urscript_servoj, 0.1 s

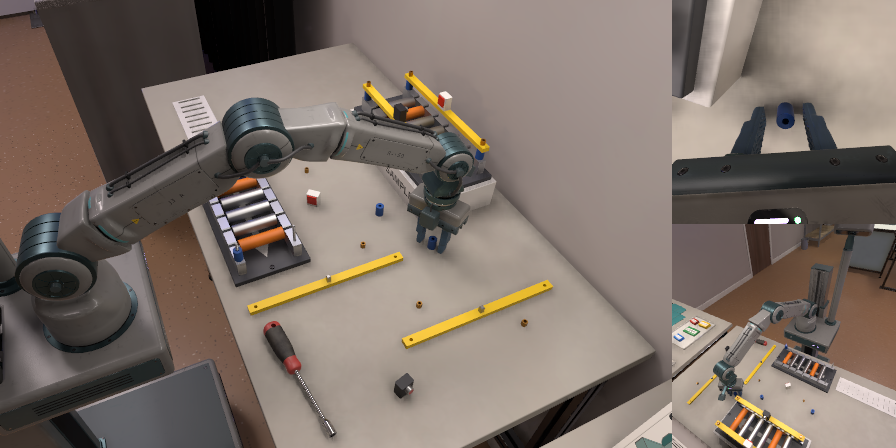R joints 9 58 2 57 -2 66 -36, 728 -99 18, 0 0 -100, 48 -88 0, 40. Torso joints 479. Base. Camera 234 -697 843, 29 63 -72, 91 -41 1
servoj([0.1622, 1.0048, 0.0327, 0.9931, -0.0293, 1.1465, -0.6298])
rq_move(163)
set_torso([0.479])
set_base([0.000, 0.000, 0.0000])

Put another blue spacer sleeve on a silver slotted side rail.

servoj([0.1609, 0.9980, 0.0314, 1.0054, -0.0309, 1.1328, -0.6283])
set_base([0.000, 0.000, 0.0005])
